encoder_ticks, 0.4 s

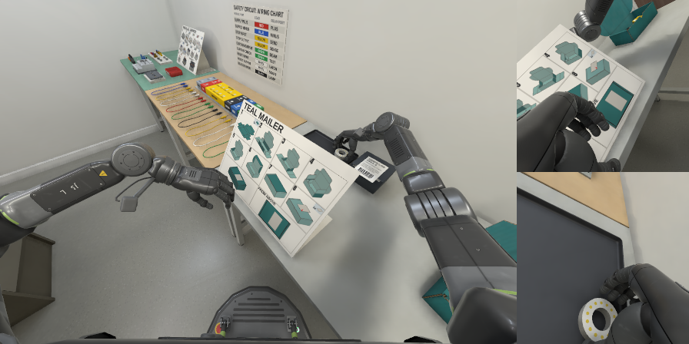R joints 62 31 -29 44 60 -65 -26, 667 -360 876, -2 7 -100, 94 33 0, 63, tips 15 10 125, 21 89 126, 4 86 125, -12 88 121, -27 89 109. L joints 61 62 -62 122 -69 55 137, 342 114 966, 0 -26 -96, 0 96 -26, 38, tips 15 -20 124, 21 -73 125, 4 -73 125, -12 -73 121, -28 -75 109. Torso joints 294. Base. Camera 92 1 1383, 67 1 -75, 1 -100 0
2756,2405,1713,2551,2735,1308,1753,63,15,10,125,21,89,126,4,86,125,-12,88,121,-27,89,109,2738,2752,1348,3438,1258,2678,3611,38,15,-20,124,21,-73,125,4,-73,125,-12,-73,121,-28,-75,109,294,0,0,2048

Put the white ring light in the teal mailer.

2752,2403,1713,2548,2734,1314,1752,66,15,6,125,21,87,126,4,88,125,-12,88,121,-27,90,109,2738,2752,1348,3438,1258,2678,3611,38,15,-21,124,21,-73,125,4,-73,125,-12,-73,121,-28,-75,109,294,0,0,2048
